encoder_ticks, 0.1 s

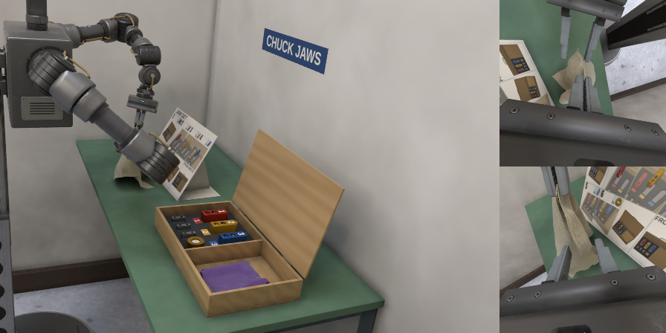R joints 52 27 -100 120 3 -38 -126, 397 69 187, 36 81 -45, 91 -41 0, 40. L joints 101 26 -110 116 -59 17 -116, 410 116 263, -24 -23 -94, -88 46 12, 2. Torso joints 923. Base. Camera -77 -1770 880, 44 83 -35, 90 -43 12
2634,2361,908,3419,2084,1619,619,40,3199,2345,793,3370,1381,2238,733,2,923,0,0,2048

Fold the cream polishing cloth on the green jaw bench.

2633,2352,909,3408,2084,1622,619,40,3199,2345,793,3370,1381,2238,733,3,923,0,0,2048
